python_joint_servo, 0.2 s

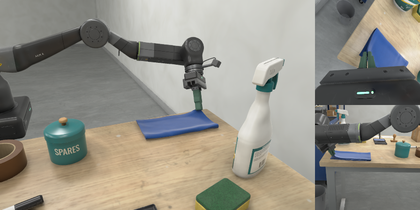R joints 13 83 14 -34 83 40, 782 -348 917, -11 -55 -83, -72 -53 45, 3. Torso joints 481. Camera 367 -997 1251, 33 86 -40, 93 -36 0
arm.servo_j([0.225, 1.447, 0.252, -0.596, 1.451, 0.690])
arm.gripper.move(0.003)
torso.move(0.481)

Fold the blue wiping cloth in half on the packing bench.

arm.servo_j([0.225, 1.443, 0.260, -0.596, 1.446, 0.693])
arm.gripper.move(0.024)
